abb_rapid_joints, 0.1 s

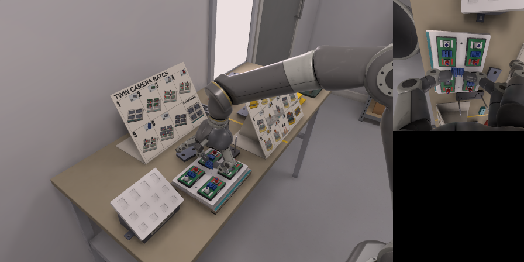R joints 10 21 16 100 -23 63 -18, 623 26 120, 11 2 -99, 98 15 12, 22, tips 0 -26 158, 30 115 164, 0 19 160, -30 115 165. Torso joints 624. Base. Camera 166 517 739, 59 -55 -59, -68 -73 0
MoveAbsJ [10.4,21.2,15.6,99.7,-23.0,62.5,-18.2], vmax, fine, tool0;
g_MoveTo 22.0;
Set_thumb [0.0,-25.8,158.2];
Set_index [30.3,115.2,164.4];
Set_middle [0.0,19.5,160.3];
Set_ring [-30.3,115.3,164.6];
Set_torso [624.3];
Set_base [0.0,0.0,0.0];

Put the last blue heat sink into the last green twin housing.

MoveAbsJ [13.9,23.3,14.0,97.9,-24.1,66.5,-24.7], vmax, fine, tool0;
g_MoveTo 7.1;
Set_thumb [0.0,-23.8,157.2];
Set_index [30.3,115.4,164.4];
Set_middle [0.0,15.8,159.3];
Set_ring [-30.3,114.7,165.1];
Set_base [-0.1,0.0,0.0];
